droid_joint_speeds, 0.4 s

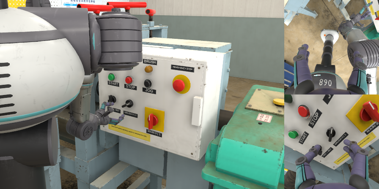R joints 81 -13 2 75 -122 -90 -51, 412 -225 950, 71 -70 0, -49 -50 -71, 45, tips 0 -28 96, 8 28 97, -8 28 97. L joints 129 7 82 88 129 89 -12, 275 -23 1220, 0 0 -100, 0 -100 0, 83, tips 0 50 96, 8 -49 97, -8 -49 97. Torso joints 448. Camera -440 -129 1280, 93 -21 -30, -21 -98 2

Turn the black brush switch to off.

[0.00, 0.05, -0.02, -0.04, -0.04, 0.06, 0.09, 0.67, 0.000, 0.007, 0.000, 0.000, -0.006, 0.000, 0.000, -0.006, 0.000, 0.00, 0.00, 0.00, 0.00, 0.00, 0.00, 0.00, 0.00, 0.000, 0.000, 0.000, 0.000, 0.000, 0.000, 0.000, 0.000, 0.000, 0.000]
